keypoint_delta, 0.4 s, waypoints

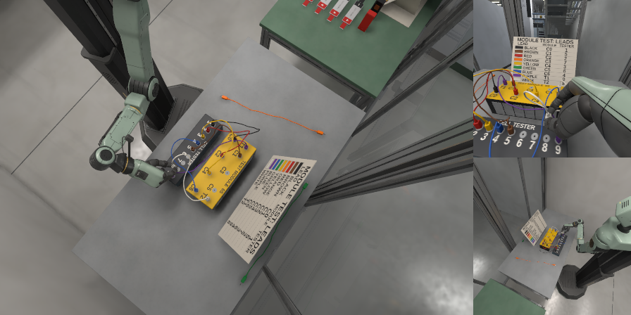R -256 1129 214, 44 83 34, 70 -8 -71, 0, tips 19 44 147, 24 70 149, 8 54 75, -14 52 67. Base. Camera 1289, 0 98 22, 100 0 0

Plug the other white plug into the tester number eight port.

R499551496505489519504492517t505525490i502475489m500500500r500501500 B500500500
